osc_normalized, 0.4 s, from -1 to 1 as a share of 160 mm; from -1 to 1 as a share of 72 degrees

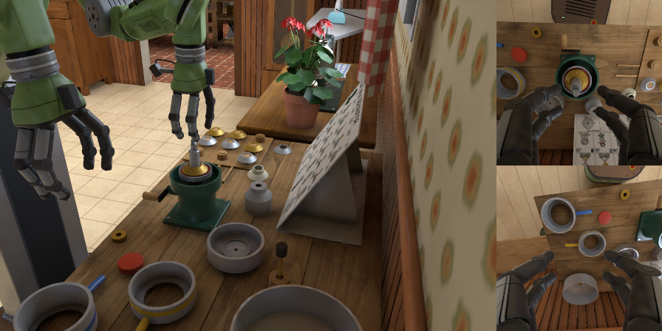R 475 -268 272, 18 1 -98, -6 100 0, 72, tips 18 -44 147, 18 44 147, -18 44 147, -18 -44 147. L 473 58 220, -1 1 -100, -15 99 1, 50, tips 18 33 146, 18 -33 146, -18 -33 147, -18 33 147. Base. Camera 924 -623 574, -37 79 -48, 90 43 1

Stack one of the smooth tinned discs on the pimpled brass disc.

[0.000, 0.000, 0.000, 0.000, 0.000, 0.000, -0.14, 0.000, 0.000, 0.000, 0.000, 0.000, 0.000, 0.000, 0.000, 0.000, 0.000, 0.000, 0.000, -0.007, 0.459, -0.131, -0.002, -0.005, 0.000, 0.20, 0.000, 0.000, 0.000, 0.000, 0.000, 0.000, 0.000, 0.000, 0.000, 0.000, 0.000, 0.000, 0.000, 0.000, 0.000]
